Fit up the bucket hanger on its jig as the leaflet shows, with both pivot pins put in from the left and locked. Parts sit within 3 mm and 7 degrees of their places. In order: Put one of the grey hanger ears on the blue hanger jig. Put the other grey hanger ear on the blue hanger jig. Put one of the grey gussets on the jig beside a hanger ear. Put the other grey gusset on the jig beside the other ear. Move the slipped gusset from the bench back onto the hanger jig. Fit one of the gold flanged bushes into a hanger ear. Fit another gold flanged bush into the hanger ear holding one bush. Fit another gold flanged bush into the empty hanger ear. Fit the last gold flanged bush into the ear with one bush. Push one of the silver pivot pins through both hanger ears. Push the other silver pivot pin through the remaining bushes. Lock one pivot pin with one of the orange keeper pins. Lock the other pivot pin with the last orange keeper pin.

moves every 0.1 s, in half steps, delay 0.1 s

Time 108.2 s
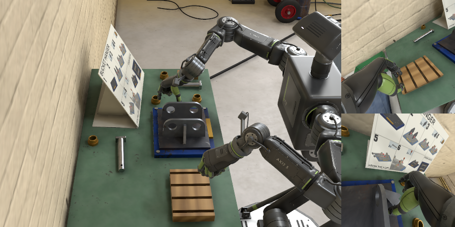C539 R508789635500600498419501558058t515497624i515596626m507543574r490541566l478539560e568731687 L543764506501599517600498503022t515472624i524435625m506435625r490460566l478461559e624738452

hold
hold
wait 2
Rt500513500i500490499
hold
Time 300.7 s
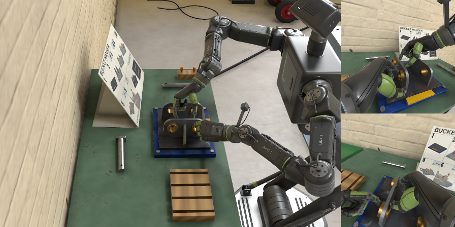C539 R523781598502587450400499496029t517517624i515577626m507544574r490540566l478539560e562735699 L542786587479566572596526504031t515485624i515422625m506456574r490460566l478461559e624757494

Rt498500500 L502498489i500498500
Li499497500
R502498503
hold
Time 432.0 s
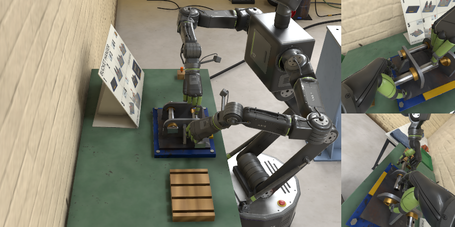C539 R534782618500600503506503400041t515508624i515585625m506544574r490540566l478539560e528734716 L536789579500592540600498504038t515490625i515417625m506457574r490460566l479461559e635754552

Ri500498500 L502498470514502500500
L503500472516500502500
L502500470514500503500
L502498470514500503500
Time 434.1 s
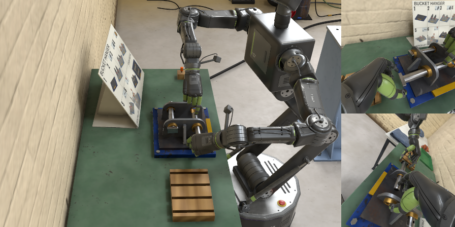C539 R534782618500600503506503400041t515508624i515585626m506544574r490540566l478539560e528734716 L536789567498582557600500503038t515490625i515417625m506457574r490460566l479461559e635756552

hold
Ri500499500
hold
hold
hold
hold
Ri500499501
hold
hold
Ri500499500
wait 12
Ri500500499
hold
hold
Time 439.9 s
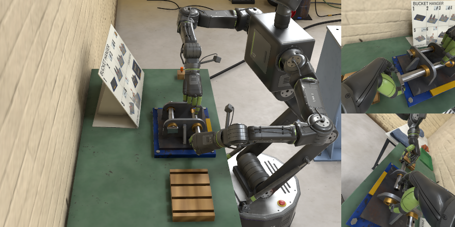C539 R534782618500600503506503400041t515508624i515585626m506544574r490540566l478539560e528734716 L537789568498582557600500503022t514479624i514429625m507456565r491459557l479460552e637756552

L499490513
L499494517t504471491m500499499r500498499l500499499
R503494505496502500500 L501496516
R504492507491502501500t500501501 L500496512e502492499
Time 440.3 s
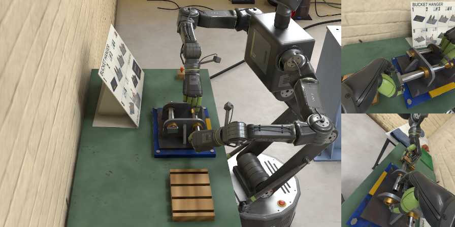C539 R534783618500600503506503400041t515508624i515585626m506544574r490540566l478539560e528734716 L536788570498582557600500503022t513479624i514429625m507455563r490458556l478459551e636755552

R503494508493500500500 L501498509e497496499
L502496506
R501498502
hold
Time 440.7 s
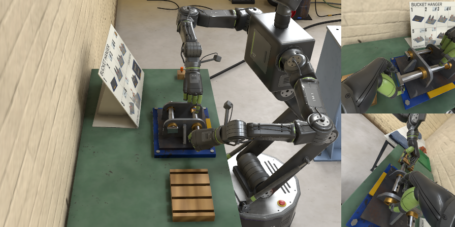C539 R535782618500600499506499400040t515509625i515585626m506544574r490540566l478539560e527734718 L536788571498582557600500503022t513479624i514429625m507455562r490457556l478458551e636755552

hold
hold
hold
hold
hold
hold
Lt505471492
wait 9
Lt506470491
hold
hold
hold
hold
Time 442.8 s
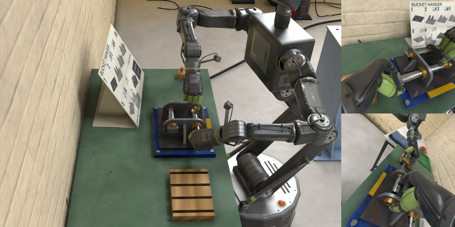C539 R534782618500600499506499400040t515509625i515585626m506544574r490540566l478539560e527734718 L536788571498582557600500502023t514479624i514429625m507455562r490457556l478458551e636755552

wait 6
L500498507500500496500
L498498511500500493500
L497498514501500490500
L500498514500498493500
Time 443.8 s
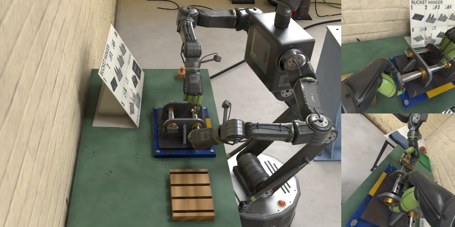C539 R535782618500600499506499400040t515509625i515585626m506544574r490540566l478539560e527734718 L536788572502582557600496502023t514480624i514429625m507455562r490457556l478458551e635755552

L500498514
L500498514499500498500
L501498516
L501498516
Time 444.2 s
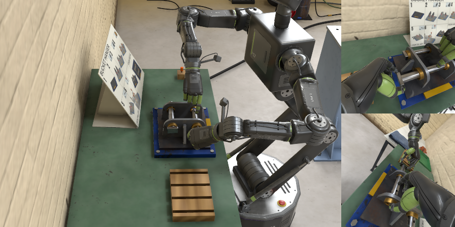C539 R535782618500600499506499400040t515509625i515585626m506544574r490540566l478539560e527734718 L536788574504582557600494502023t514480624i514429625m507455562r490457556l478458551e634755552

L501498516
L501498516
L501498516
Rt500500499 L501498516
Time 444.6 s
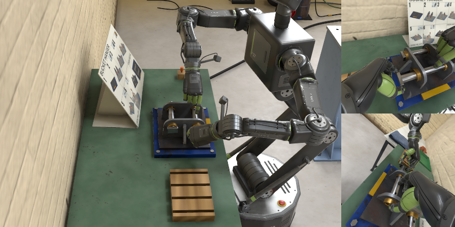C539 R534782618500600499506499400041t515508625i515585626m506544574r490540566l478539560e527734718 L536788577504582557600494502022t514479624i514429625m507455562r490457556l478458551e634755552

L503498515
L503498515
L503498515
L501498516
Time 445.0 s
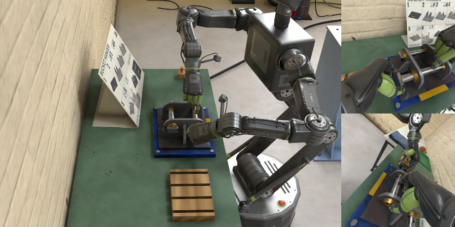C539 R534782618500600499506499400041t515508624i515585626m506544574r490540566l478539560e527734718 L536788579504582557600494502022t514479624i514429625m507455562r490457556l478458551e634755552

L501498516
L501498516
L501498513
L501498513
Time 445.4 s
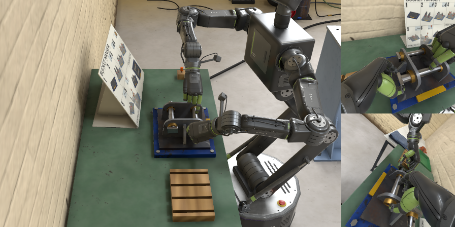C539 R534782618500600499506499400041t515508624i515585626m506544574r490540566l478539560e527734718 L535788582504582557600494502022t514479624i514429625m507455562r490457556l478458551e634756552

L501498516
L501498516
L503498515
L503498515
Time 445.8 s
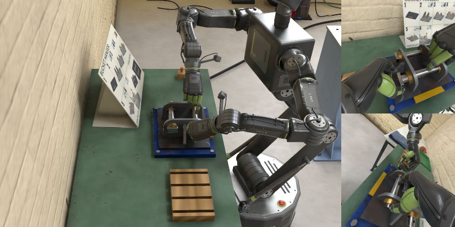C539 R534782618500600499506499400041t515508624i515585626m506544574r490540566l478539560e527734718 L535788584504582557600493502022t514479624i514429625m507455562r490457556l478458551e633756552

L503498515
L501498516
L501498516
Rt500501501 L503498515
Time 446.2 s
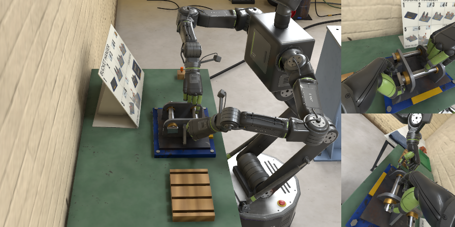C539 R534782618500600499506499400041t515508624i515585626m506544574r490540566l478539560e527734718 L535788587504582557600493502022t514479624i514429625m507455562r490457556l478458551e633756552

L501498513
hold
L503498508
hold
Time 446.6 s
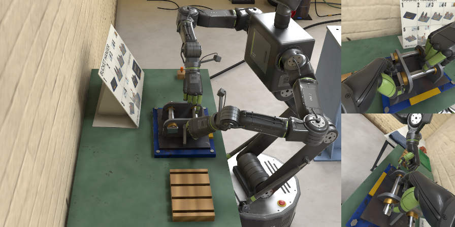C539 R534782618500600499506499400041t515508625i515585626m506544574r490540566l478539560e527734718 L535788588504582557600493502022t514479624i514429625m507455562r490457556l478458551e633756552

hold
Rt500501499
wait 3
R500494512494500499500t500501500i500497500
R499492520490500499500i500489500
R497492525488500500500i500489500
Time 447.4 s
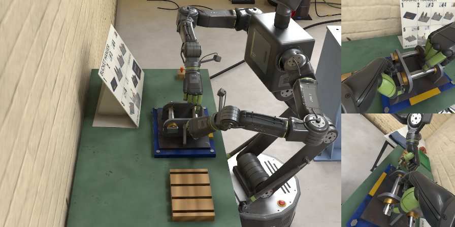C539 R534782619500600497506497400040t515509624i515584626m506544574r490540566l478539560e527734720 L535788588504582557600494502022t514479624i514428625m507455562r490457556l478458551e633756552

R499494524488500500500t500502501i500496500
R498496523488500500500t500510500i500496499m500500499r500500499l500500499
R500496519490500499500t500505500i500496500m500500501r500501500l501500500
R500498512494500499500t500511500m500500501
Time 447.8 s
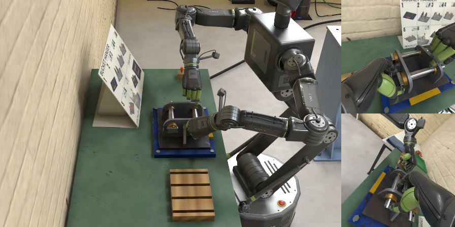C539 R534781623500599489506489401032t515512625i515575625m506544574r490540566l478539559e525737728 L535788588504582557600494502022t514479624i514428625m507455562r490457556l478458551e633756552

R502500506t500505499i500493499m500500499
R502502503t500503500i500499500m500501500
R501502502t500501500i500498500m500501500
R501504502t501508499i501492498m500500499r500500499l500500499
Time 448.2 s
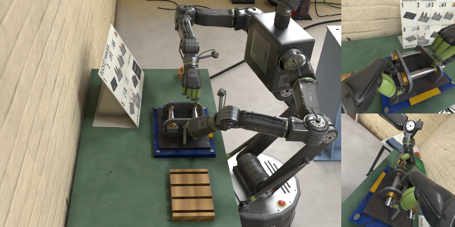C539 R534781624500599486506486401021t515520624i515569625m506544574r490541566l479539560e525738730 L535788588504582557600494502022t514479624i514428625m507455562r490457556l478458551e633756552

Rt500503500i500501500m500499500r500499500l499500500
R502500503l500500501
Ri499506501m500500501r500500501l500500501
Ri500502500
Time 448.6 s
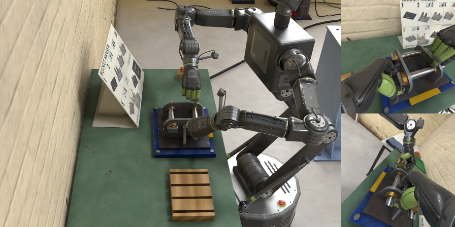C539 R534782624501599487506487401017t515524624i516569625m506543574r490540566l478539560e525738730 L535788588504582557600494502022t514479624i514428625m507455562r490457556l478458551e633756552

hold
Rt500505500i500496500
Lt507471491
Ri499496500
Rt500504500i500495500
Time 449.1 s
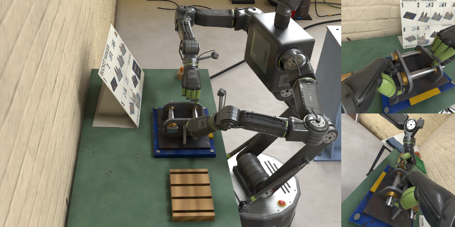C539 R534782624501599487506487401014t515527624i515569625m506543574r490540566l479539560e525738730 L535788588504582557600494502022t514479624i514428625m507455562r490457556l478458551e633756552

hold
Rt500503500i500495500
Rt500500499i500498500
Rt500504499i501494498m500500499r500500498l500500498
Rt500509498i501490497m500500497r500500497l501500497
Rt501510498i502489497r500500497
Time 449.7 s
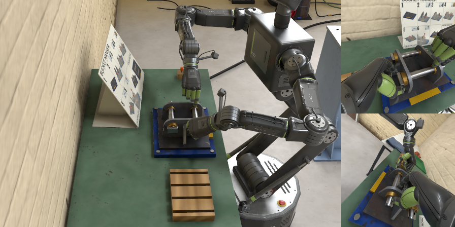C539 R534782624501599487506486401009t515530624i515565626m506543574r490540566l479539560e525738730 L535788588504582557600494502022t514479624i514428625m507455562r490457556l478458551e633756552

Rt501509498i502489497m500500497r500500497l501501497
Rt501508498i502489497m500500497r500500497
Ri501489497m500500497r500500497l500500498
Rm500500497r500500497l500500498
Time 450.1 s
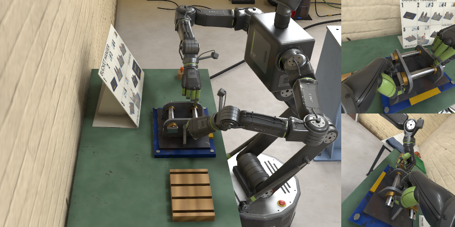C539 R533782624500599487506487401005t516534623i516563625m506544570r490540562l479540556e525738730 L535788588504582557600494502022t514479624i514428625m507455562r490457556l478458551e633756552

Rt500507498m500500497l500500498
Rm500500497r500501497l500501498
Rm500500497l500501498
Rm500500497l500501498
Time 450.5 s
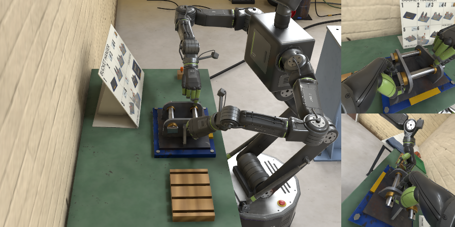C539 R534782624500599487506487401003t516536623i515562625m507544566r490540559l479540553e525738730 L535788588504582557600494502022t514479624i514428625m507455562r490457556l478458551e633756552

Rm500501498r500501498
Rm500501498l500501499
Rr499501499
Rr499502499
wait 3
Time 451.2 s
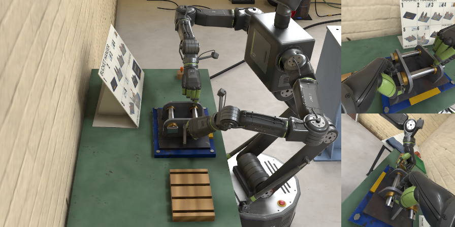C539 R534782624500599487506487401003t516536623i515562625m507545563r490543556l478542551e525738730 L535788588504582557600494502022t514479624i514428625m507455562r490457556l478458551e633756552

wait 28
Rt500503499i501495498 Lt503485497i502516496
Rt500501500i500499500 Lt501500500i500501500
Rt500498500i500502500 Lt500502500i500498500
Rt500495500i500504500 Lt500504500i500496500
Rt500488501i500508500m500500502r500499502l500499501 Lt501505500i501495500m500501503r500501502l500501501
Rt500485501i500508499m500499507r501496503l501498505 Lt501504500m500501506r500503504l501502505
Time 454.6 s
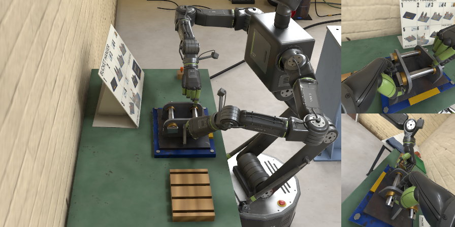C539 R534782624501599487506487401008t516533623i515567626m507545563r490543556l478542551e525738730 L535788589504582557600493502027t514482624i514424625m507455562r490457556l478458551e633756552

Ri500505500m500498508r500499505l500499503 Lt501501500i501499500r500501505l500501504
Rt500496501i500501500m500499507r500499503l501499505 Lm500500506r500501503l501502504
Rm500500505r500501505l501499504 Li500501500m500500505r500500502l500501504
Lm500501505r500500502l501501504
